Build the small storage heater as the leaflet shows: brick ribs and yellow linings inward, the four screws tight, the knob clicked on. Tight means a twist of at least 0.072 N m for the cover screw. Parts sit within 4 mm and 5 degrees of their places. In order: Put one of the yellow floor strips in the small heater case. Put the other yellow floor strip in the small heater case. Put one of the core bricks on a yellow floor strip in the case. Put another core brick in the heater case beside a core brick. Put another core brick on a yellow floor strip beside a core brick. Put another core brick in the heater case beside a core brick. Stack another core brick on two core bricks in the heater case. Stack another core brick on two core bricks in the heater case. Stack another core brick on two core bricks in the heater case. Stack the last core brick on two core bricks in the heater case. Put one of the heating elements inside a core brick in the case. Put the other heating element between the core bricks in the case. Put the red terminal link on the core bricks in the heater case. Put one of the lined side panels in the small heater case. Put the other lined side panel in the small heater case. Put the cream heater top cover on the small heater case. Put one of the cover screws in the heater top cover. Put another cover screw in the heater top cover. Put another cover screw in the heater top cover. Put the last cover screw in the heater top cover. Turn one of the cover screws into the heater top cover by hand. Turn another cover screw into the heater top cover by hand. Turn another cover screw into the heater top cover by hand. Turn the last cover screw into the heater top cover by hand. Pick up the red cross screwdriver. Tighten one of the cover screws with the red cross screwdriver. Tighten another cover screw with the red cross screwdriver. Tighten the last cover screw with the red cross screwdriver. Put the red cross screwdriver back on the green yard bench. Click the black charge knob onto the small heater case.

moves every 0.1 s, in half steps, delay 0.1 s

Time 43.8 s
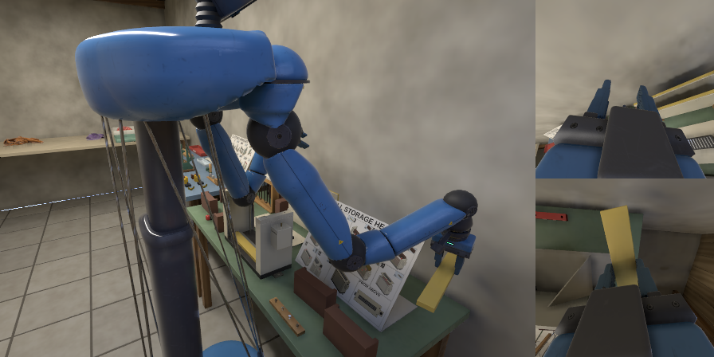C519 R636629428518597519573500432040e552599403 L543563575565545561513573432049e475605511

R500454500e500460500 L500454500e500458500
R500454500e500460500 L500456500e500460500
R500456500e500460500 L500456500e500460500
R498456500e500460500 L500456500e500460500
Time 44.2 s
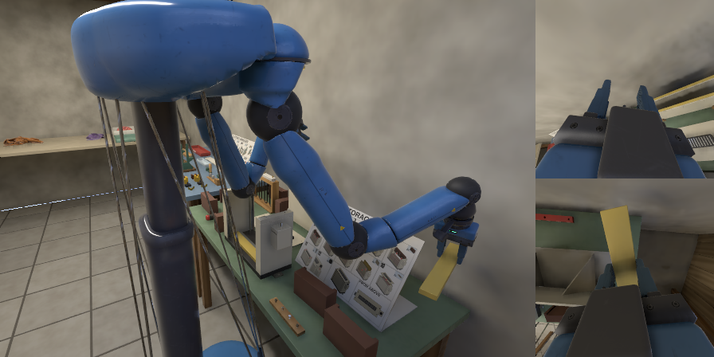C519 R636620428518597519573500432040e552590403 L543554575565545561513573432049e475596511

R498456500e500460500 L498456498e500460498
R500454500e500460500 L498456498e500460498
R500456498e500460500 L500456500e500460500
R500458498e500460498 L500458500e498462498
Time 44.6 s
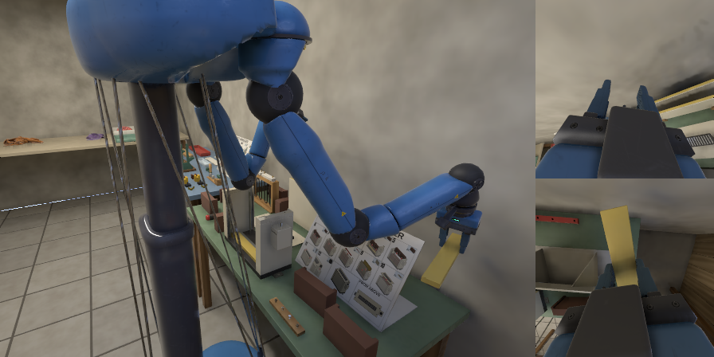C519 R636611428517597519573500432040e552581403 L543545575565545561513573432049e475587511

R500464500e498462498 L500464500e493464495
R500472500e496466499 L498472500e490470492
R498482500e498482498 L498482500e495482495
hold
